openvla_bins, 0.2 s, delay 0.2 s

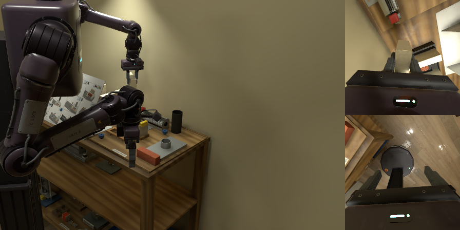R -145 135 1113, -6 91 41, 21 41 -89, 110. L -218 -180 1753, -8 89 45, -93 10 -36, 32. Base. Camera 776, 6 -91 -41

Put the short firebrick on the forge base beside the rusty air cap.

128 128 128 128 128 128 255 103 117 148 131 102 116 0 128 128 128
